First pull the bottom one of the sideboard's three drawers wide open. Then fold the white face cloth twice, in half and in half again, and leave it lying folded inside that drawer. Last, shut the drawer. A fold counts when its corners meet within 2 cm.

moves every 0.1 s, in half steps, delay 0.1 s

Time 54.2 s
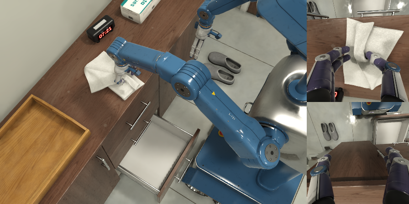C564 R550787465500600500446501416126t500425646i512574647m488574647e600668431 L464778418501599512440510421040t500529646i512472647m488472647e529696362

L510476498
L507466497
L507454495
L507450495
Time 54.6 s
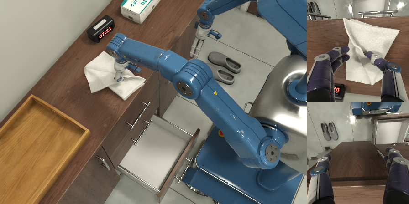C564 R550787465500600500446501416126t500425646i512574647m488574647e600668431 L464773419501599512440510421040t500530646i512472647m488472647e530694362

L507466495
hold
hold
hold
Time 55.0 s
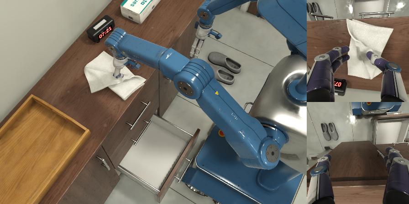C564 R550787465500600500446501416126t500425646i512574647m488574647e600668431 L464767419501599512440510421040t500530646i512472647m488472647e530692361

L478502487505492507500t500501500i500499500m500499500
L446504476508484514500
L421510466511478517500
L408514460515474522500i500499500m500499500
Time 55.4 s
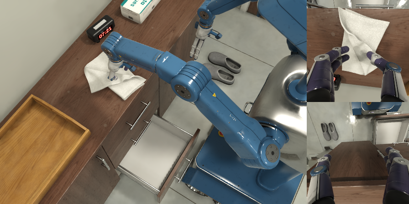C564 R550787465500600500446501416126t500425646i512574647m488574647e600668431 L455768416494599515446509417042t500530646i512471647m488471647e528693359

L407516458514474525500
L417514461513476523500
L436512467512480519500
L455508472508486514500
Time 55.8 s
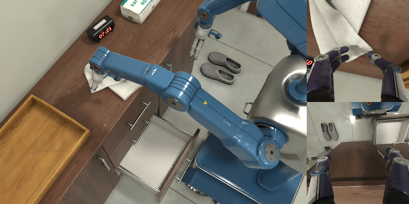C564 R550787465500600500446501416126t500425646i512574647m488574647e600668431 L434772409476594522460511409042t500530646i512471647m488471647e521698353

L478502483504492509500
hold
hold
hold
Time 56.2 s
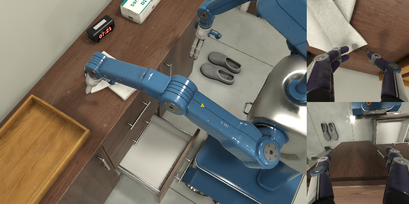C564 R550787465500600500446501416126t500425646i512574647m488574647e600668431 L429772407470592523464511407043t500530646i512471647m488471647e518701351

hold
hold
L511522494
L509540495501502497500
L509546495
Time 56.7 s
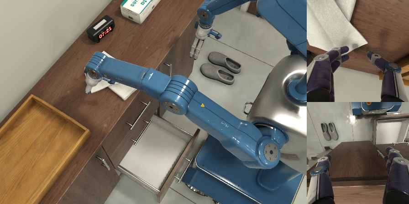C564 R550787465500600500446501416126t500425646i512574647m488574647e600668431 L428773407469592523464511407043t500530646i512471647m488471647e518701352

L508536493502500499500
L512520493
hold
hold
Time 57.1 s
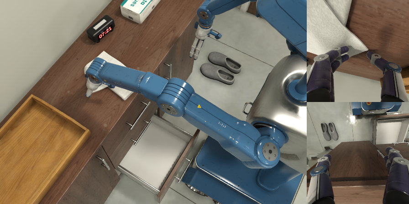C564 R550787465500600500446501416126t500425646i512574647m488574647e600668431 L427781408470592524464513408043t500530646i512471647m488471647e517705352

hold
hold
L514508491
L514514491
L515518490
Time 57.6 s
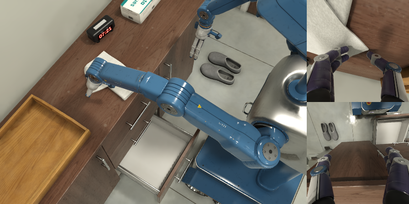C564 R550787465500600500446501416126t500425646i512574647m488574647e600668431 L427781408470592525464513408043t500530646i512471647m488471647e517705352

L514516491
L512514493
L516504492
hold
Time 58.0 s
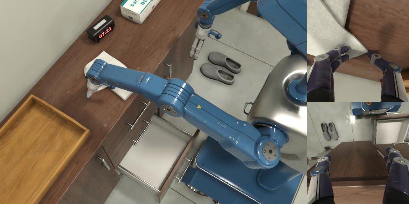C564 R550787465500600500446501416126t500425646i512574647m488574647e600668431 L427782408469592525464513408042t500530646i512471647m488471647e516706352

hold
R504498499
hold
hold
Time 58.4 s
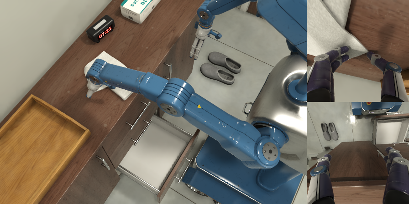C564 R550787465500600500446501416126t500425646i512574647m488574647e600668431 L428782408470592524464513408043t500530646i512471647m488471647e517705352

L512506493t500495500i500505500m500505500
L513508495501500497500
Lt500494500i500505500m500505500
L518510495503496497500t500495500i500505500m500505500
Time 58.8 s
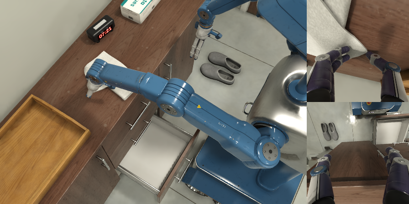C564 R550787465500600500446501416126t500425646i512574647m488574647e600668431 L428782408470592525464513408036t500527646i512474647m488474647e516706352

L518510495503494497500t500495500i500505500m500505500
L518510497502496495500t500495500i500505500m500505500
R501500497 L516510498502496495500t500495500i500505500m500505500
L518510495504494494500t500495500i500505500m500505500
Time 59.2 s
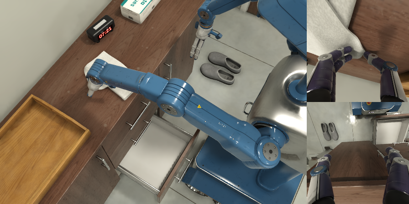C564 R550787465500600500446501416126t500425646i512574647m488574647e600668431 L428782409471592526466516407025t500522646i512479647m488479647e516706352

L519510495504492494500t500495500i500505500m500505500
L518510495504492494500t500495500i500505500m500506500
L518510497506490493500t500496500i500505500m500506500
L518510495506490493500t500496500i500505500m500506500
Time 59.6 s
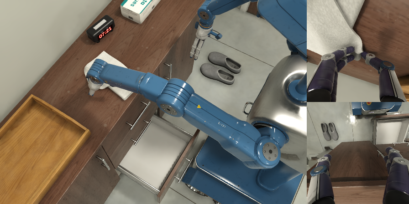C564 R550787465500600500446501416126t500425646i512574647m488574647e600669431 L429783410472592528472519406013t500515645i512485647m488485647e516707352

L518510495506488493500t500496501i500505500m500506500
L518510495505488492500t500496501i500505500m500506500
L518510495505490492500t500496501i500506500m500506500
L518510495t500494500i500506500m500507499
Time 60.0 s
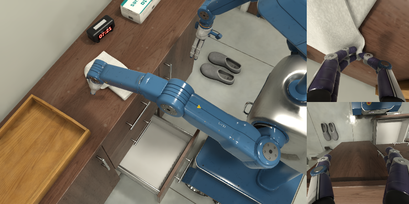C564 R550787465500600500446501416126t500425646i512574647m488574647e600668431 L429783411473592530480525405003t500511646i512490647m488491648e516707352

L518512497t500498499i500507499m500508498
L518512497i500508499m500508498
L518512495t500494497i500505497m500506497
Lt500486495i500509496m500510496
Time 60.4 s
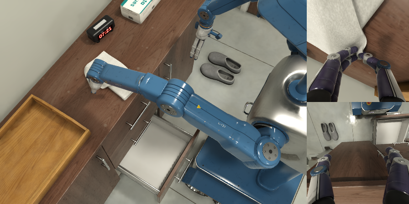C564 R550787465500600500446501416126t500425646i512574647m488574647e600668431 L429782412473591531483527405001t500512647i512493648m488494648e516707352

Lt500480491i500512493m500514493
Lt500479490i500514493m500515492
hold
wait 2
L518490497501498504500
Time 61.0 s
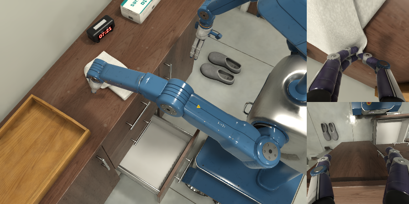C564 R550787465500600500446501416126t500425646i512574647m488574647e600668431 L429783412473591531483527405000t500509646i512493647m488494648e516707353

L519472504506496511500
L519456510508496516500t500483492i500513494m500513494
L515448518510496520500t500488495i500509496m500510496
L505444530510496522500t500489496i500508497m500509497
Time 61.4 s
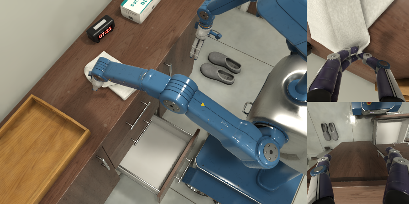C564 R550787465500600500446501416126t500425646i512574647m488574647e600669431 L431778414467588533483529406000t500509646i512493647m488494648e520699352

L498450539510494522500m500509496
L497460548510494522500
L499472554510496522500
L502484557510496520500
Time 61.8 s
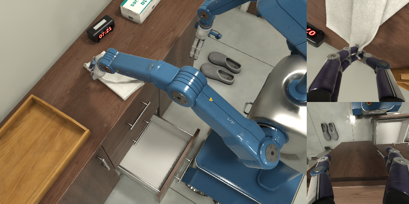C564 R550787465500600500446501416126t500425646i512574647m488574647e600668431 L430767423452579538482533407000t500509647i512493648m488493648e525693356

L507498553509496518500t500488495i500510496m500510495
L509506541507498512500t500489496i500508497m500509496
L510510532t500489495i500509496m500510495
L508506516501500504500m500509496
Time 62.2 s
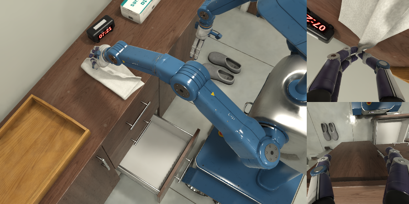C564 R550787465500600500446501416126t500425646i512574647m488574647e600668431 L429766435441570540480536409000t500509647i512493648m488493648e528697362

Li500508496
hold
hold
hold
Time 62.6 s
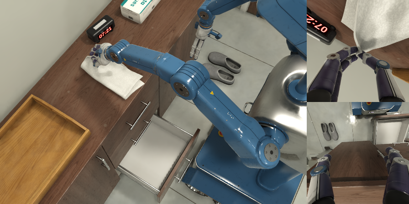C564 R550787465500600500446501416126t500425646i512574647m488574647e600668431 L429767437440569541480536409000t500509646i512492647m488493648e528699364

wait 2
L515494494
L525494493
L531496497
L529496502
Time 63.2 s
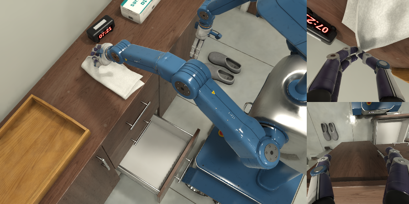C564 R550787465500600500446501416126t500425646i512574647m488574647e600668431 L431767437440569541480536409000t500509646i512492647m488493648e530697364

L527500505
L523500504
L516500502
hold
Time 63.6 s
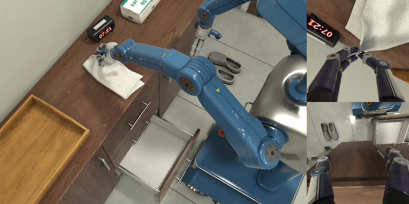C564 R550787465500600500446501416126t500425646i512574647m488574647e600669431 L436767438440569541480536409000t500509646i512492647m488493648e533694365

hold
hold
L502512506
L498526511
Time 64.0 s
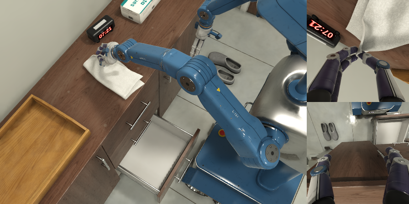C564 R550787465500600500446501416126t500425646i512574647m488574647e600668431 L436767438440569541480536409000t500509646i512492647m488493648e533694365

L497532514
L497532514
L498530511
L499528509
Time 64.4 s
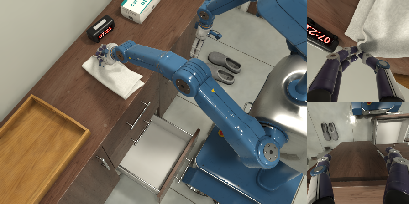C564 R550787465500600500446501416126t500425646i512574647m488574647e600668431 L434775442440569541480536409000t500509646i512492647m488493648e530701367

L503516503
hold
hold
hold
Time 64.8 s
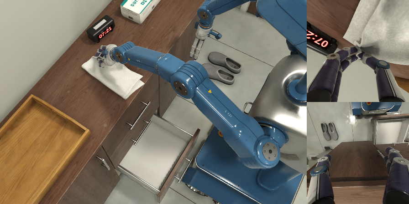C564 R550787465500600500446501416126t500425646i512574647m488574647e600668431 L433778444440569541480536409000t500509646i512492647m488493648e528706368

L507498497
hold
Lt500493496i500506497m500507496
L507494497t500504498i500495499m500495498
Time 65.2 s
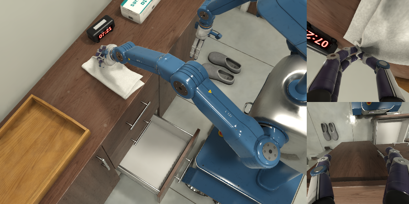C564 R550787465500600500446501416126t500425646i512574647m488574647e600668431 L433778444440569541480536409000t500509646i512492647m488493648e528706369

L508494499t500516500i500483500m500483499
L511494500t500520500i500480500m500481499
L509494501t500517500i500483500m500482500
L509494501i500491500m500490500
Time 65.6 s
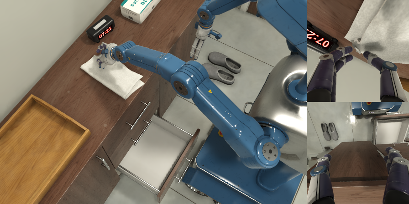C564 R550787465500600500446501416126t500425646i512574647m488574647e600668431 L433778445440569541480536409030t500525646i512477647m488478647e529707369

L511492500t500503500
L511488500i500499500
L510478498
L509468496
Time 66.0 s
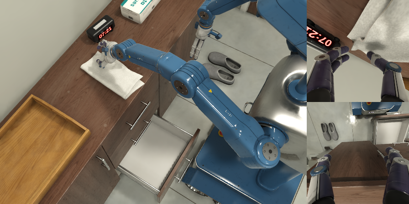C564 R550787465500600500446501416126t500425646i512574647m488574647e600668431 L433776446440569541480536409042t500530646i512471647m488471647e529707369

L509458495
L509448495
L511454494
L511478494
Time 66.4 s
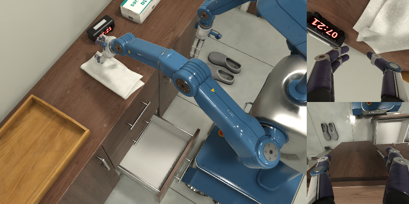C564 R550787465500600500446501416126t500425646i512574647m488574647e600668431 L433766446440569541480536409042t500530646i512471647m488471647e530703369

hold
hold
hold
L522496485503490490500t500497499i500502499m500502499
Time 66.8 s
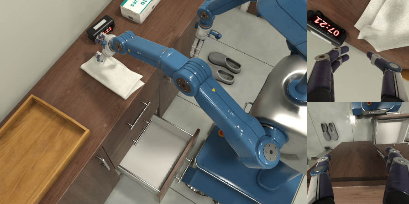C564 R550787465500600500446501416126t500425646i512574647m488574647e600669431 L433765446440569541480536409042t500530646i512471647m488471647e531702368

L536496478505478479500t500493498i500506499m500505499
L548496473506470472500t500497500i500502500m500502500
L555500470509466467500t500494499i500505499m500505499
L558502467510462464500t500502501i500498501m500499501
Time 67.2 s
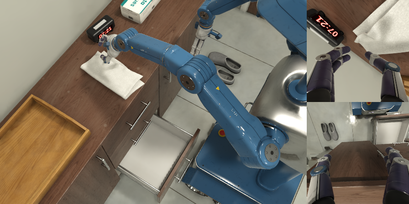C564 R550787465500600500446501416126t500425646i512574647m488574647e600668431 L440765442445577534502542409034t500526645i512474646m488474646e533698368

L562500466511460462500t500503501
L562500466511460462500
L564502467510458460500i500499500m500499500
L565502469508458460500
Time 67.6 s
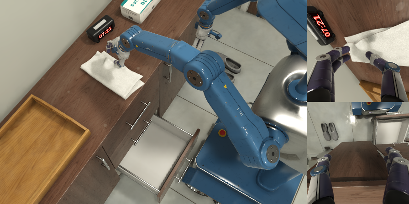C564 R550787465500600500446501416126t500425646i512574647m488574647e600669431 L454766434462589525546542422037t500528646i512473647m488473647e539689367

L563502469507460463500
L565506469507458463500
L565510469507458463500
L558516474507462467500
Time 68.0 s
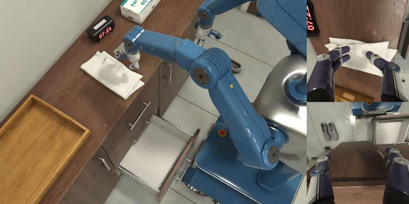C564 R550787465500600500446501416126t500425646i512574647m488574647e600669431 L466767429477595522574532441038t500528646i512473647m488473647e542685365

L552522478506466472500
L542524482506474476500
L531520486504480483500
L521512492503488490500
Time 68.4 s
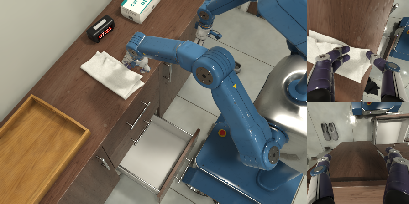C564 R550787465500600500446501416126t500425646i512574647m488574647e600669431 L476773424491597522592517464038t500528646i512473647m488473647e544682363

hold
hold
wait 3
L506498498
hold
